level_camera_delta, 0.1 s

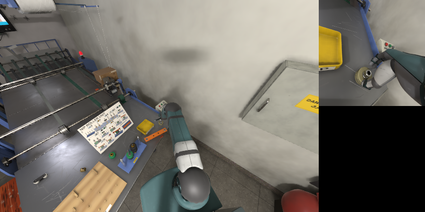R 14 937 744, 0 100 0, -14 0 99, 51, tips 15 13 125, 24 79 125, 7 79 125. Base. Camera 993, 0 69 72, 100 0 0

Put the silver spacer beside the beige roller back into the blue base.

R500508500500500500494t500502500i500496500m500496500 B500500500
